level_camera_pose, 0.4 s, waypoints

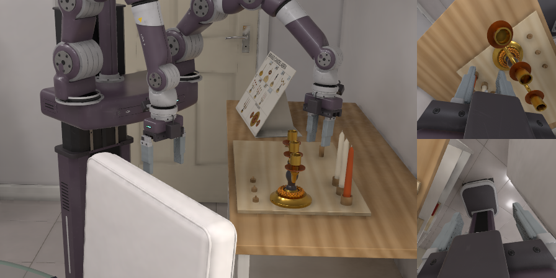R -105 555 1459, 0 100 0, -70 0 -71, 94. L 310 526 1582, -6 100 -5, -66 0 75, 40. Base. Camera 751, 1 32 95, 100 -2 0
R474639615500600500430500429094 L577631646494600495434500575040 B500500500

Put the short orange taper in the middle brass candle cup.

L587630650498599488401500517040
